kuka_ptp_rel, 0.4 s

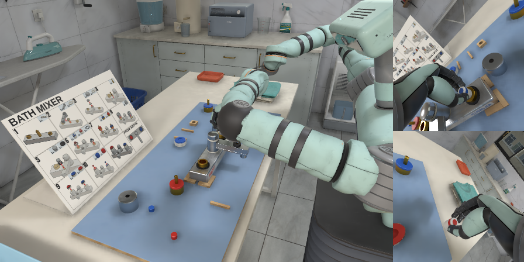R joints 140 98 -121 126 -143 107 -105, 486 -384 118, 0 0 -100, 55 -84 0, 14, tips 13 26 104, 20 52 105, 5 52 105. L joints 115 23 -78 89 99 -112 135, 546 -92 89, 0 0 -100, -99 -14 0, 12, tips 13 -27 104, 20 -52 105, 5 -53 105. Torso joints 132. Base. Camera 264 759 587, 36 -79 -50, -92 -40 -3

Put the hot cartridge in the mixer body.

R: GRIP(0.0)
L: PTP_REL {A1 -0.30, A2 -0.08, A3 -0.20, A4 0.12, A5 -0.41, A6 0.22, A7 0.12}
L: GRIP(0.0)
